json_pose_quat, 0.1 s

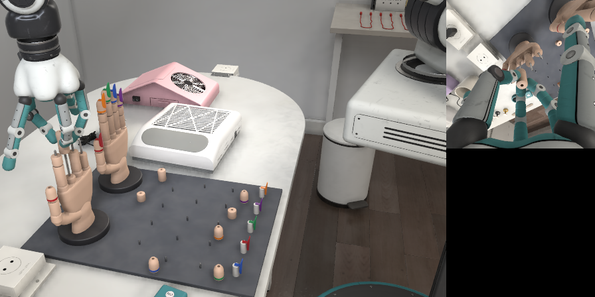R 584 453 223, 1 -3 -100, -97 -25 0, 10, tips 0 -14 145, 96 -32 142, 9 12 146, -6 10 145, -96 -31 142. Camera -13 907 598, 44 -74 -50, -86 -51 -1
{"arm": {"position": [0.584, 0.453, 0.223], "rotation": [0.012, 0.790, -0.612, 0.013], "gripper": 0.010, "thumb": [0.000, -0.014, 0.145], "index": [0.096, -0.032, 0.142], "middle": [0.009, 0.012, 0.146], "ring": [-0.006, 0.010, 0.145], "little": [-0.096, -0.031, 0.142]}}

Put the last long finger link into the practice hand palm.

{"arm": {"position": [0.584, 0.453, 0.202], "rotation": [0.012, 0.790, -0.612, 0.015], "thumb": [0.000, 0.013, 0.124], "index": [0.096, -0.031, 0.142], "middle": [-0.004, -0.013, 0.127], "ring": [0.005, -0.011, 0.129], "little": [-0.096, -0.031, 0.143]}}
